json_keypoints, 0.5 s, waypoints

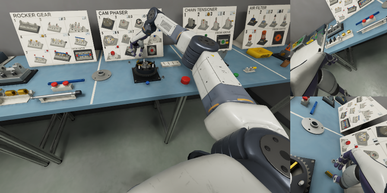R 734 -345 67, 0 0 -100, 70 72 0, 18, tips 15 30 124, 24 63 125, 7 63 125, -10 40 66, -21 39 59. L 400 400 164, 0 0 -100, -100 0 0, 96, tips 15 12 123, 21 -106 124, 4 -106 125, -13 -107 122, -28 -104 102. Base. Head -31 46. Camera 120 -41 384, 60 -35 -72, -51 -86 0
{"right": {"points": [734.1, -344.8, 186.7, 721.1, -358.4, 66.6, 747.8, -331.0, 66.7], "thumb": [14.6, 30.1, 124.0], "index": [24.0, 63.4, 125.2], "middle": [6.7, 63.2, 125.4], "ring": [-9.7, 40.0, 65.9], "little": [-20.9, 39.1, 59.3]}, "left": {"points": [399.9, 400.1, 284.2, 341.8, 400.0, 164.3, 457.8, 400.1, 164.1], "thumb": [15.1, 12.0, 123.1], "index": [21.1, -105.7, 124.2], "middle": [4.0, -106.2, 125.3], "ring": [-12.5, -106.9, 121.5], "little": [-28.1, -104.4, 102.2]}, "base": [0.0, 0.0, 0.000], "head": [-0.532, 0.801]}

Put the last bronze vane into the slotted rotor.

{"right": {"points": [735.9, -345.4, 142.3, 720.7, -357.7, 22.3, 750.8, -333.9, 22.2], "thumb": [14.5, 30.3, 124.2], "index": [24.1, 64.0, 125.5], "middle": [6.7, 63.2, 125.5], "little": [-21.5, 39.1, 58.9]}, "left": {"points": [399.7, 399.9, 284.4, 341.6, 399.8, 164.5, 457.6, 399.9, 164.4]}}
